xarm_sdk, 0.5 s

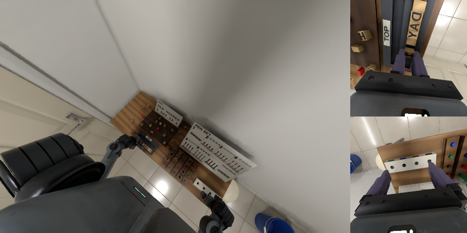R 159 -259 139, 0 0 -100, 0 100 0, 94. L 151 345 42, 18 -1 -98, -98 1 -18, 21. Base. Head 37 69. Camera 205 34 971, 29 22 -93, 60 -80 0
right.set_servo_cartesian([159.5, -259.2, 138.5, 180.0, 0.0, 180.0])
right.set_gripper_position(850)
left.set_servo_cartesian([150.8, 344.7, 42.4, -169.8, -0.2, -90.6])
left.set_gripper_position(189)
base.move(0.0, 0.0, 0.0)
head.move(37.0, 68.8)

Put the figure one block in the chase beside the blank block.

right.set_servo_cartesian([159.5, -259.4, 138.6, 180.0, 0.0, 180.0])
left.set_servo_cartesian([150.2, 339.0, 31.7, -173.6, -0.2, -90.7])
left.set_gripper_position(116)
base.move(-0.1, -0.1, 0.0)
head.move(36.9, 68.8)
